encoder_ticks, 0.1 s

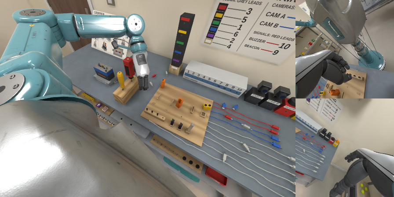R joints 117 93 -74 115 -88 92 -158, 369 -449 404, 0 0 -100, 100 0 0, 96, tips 15 -12 123, 21 106 124, 4 106 125. L joints 104 78 -105 109 127 -82 -89, 332 327 203, 0 1 -100, 42 91 0, 14, tips 15 -32 124, 24 -61 125, 7 -62 125. Torso joints 379. Base. Head 45 52. Camera 98 53 568, 43 43 -79, 71 -71 0
3379,3104,1212,3357,1041,3091,255,96,15,-12,123,21,106,124,4,106,125,3234,2935,851,3285,3495,1112,1034,14,15,-32,124,24,-61,125,7,-62,125,379,0,0,2048,2560,2642

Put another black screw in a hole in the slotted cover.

3380,3103,1213,3357,1042,3093,255,96,15,-12,123,21,106,124,4,106,125,3162,2867,832,3272,3469,1158,953,14,15,-33,124,24,-61,125,7,-61,125,379,0,0,2048,2560,2642
